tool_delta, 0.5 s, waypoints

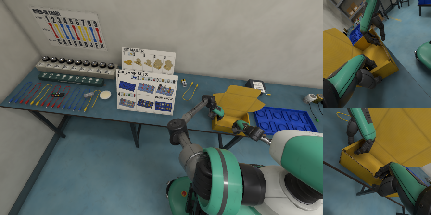R 541 897 455, 1 100 4, 14 -4 99, 12, tips 16 34 124, 22 61 126, 3 61 125, -12 61 121, -27 58 108. L 426 908 546, 0 100 0, -99 0 16, 5, tips 15 -35 123, 21 -55 124, 4 -57 124, -13 -57 121, -27 -59 109. Base. Camera 1746, 4 82 58, 100 -5 0

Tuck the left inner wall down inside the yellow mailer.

R499500499500500500511t500493500i500504500m501505500r500505500l499510500 L501499504500500500495t503488497i500506498m500502499r500501500l500500500 B500500500
